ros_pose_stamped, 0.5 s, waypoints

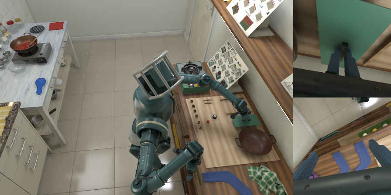R 271 -366 297, 0 0 -100, 0 100 0, 110. L 714 187 62, 45 13 -88, -26 97 0, 11. Base. Camera 139 -852 1390, -12 65 -75, 99 16 -1
right_pose: {position: {x: 0.2709, y: -0.3656, z: 0.2968}, orientation: {x: 0.000, y: -1.000, z: 0.000, w: 0.000}}
right_gripper: {position: 0.1100}
left_pose: {position: {x: 0.7139, y: 0.1871, z: 0.0621}, orientation: {x: -0.127, y: 0.962, z: 0.033, w: 0.240}}
left_gripper: {position: 0.0113}
base: {forward: 0.0000, left: 0.0000, turn_left: 0.000}

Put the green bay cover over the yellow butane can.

right_pose: {position: {x: 0.2707, y: -0.3657, z: 0.2969}, orientation: {x: 0.000, y: -1.000, z: 0.000, w: 0.000}}
left_pose: {position: {x: 0.6942, y: 0.2026, z: 0.0842}, orientation: {x: -0.091, y: 0.966, z: 0.024, w: 0.241}}
left_gripper: {position: 0.0056}
base: {forward: 0.0000, left: 0.0001, turn_left: 0.000}
